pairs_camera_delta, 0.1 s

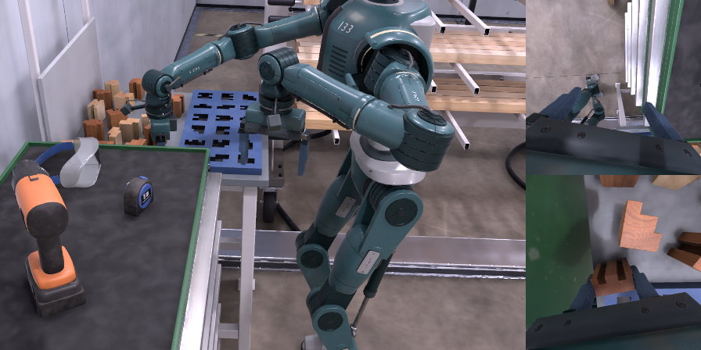R -278 -55 1578, -5 85 52, -21 -51 83, 57. L 20 -24 1182, -4 85 52, -96 -19 22, 110. Base. Camera 825, 4 -85 -52

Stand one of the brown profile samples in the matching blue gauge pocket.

R: position x=+1 y=-17 z=-10 rotation rx=+0.0 ry=+0.0 rz=+0.1 grip=-5 | L: position x=+0 y=+0 z=+0
